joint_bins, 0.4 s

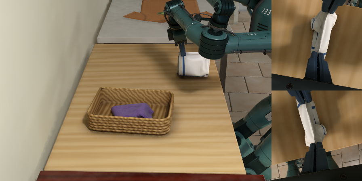R joints 107 7 -92 116 -83 99 -77, 322 -3 112, 23 -23 -95, 5 -97 24, 2. L joints 93 22 -83 92 108 -88 -107, 422 3 113, -19 -25 -95, -6 97 -24, 2. Torso joints 254. Base. Camera 507 1676 758, 6 -90 -44, -100 -6 -2

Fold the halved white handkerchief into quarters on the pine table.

136 109 112 114 133 119 129 0 120 144 129 141 125 137 121 1 128 128 128 128
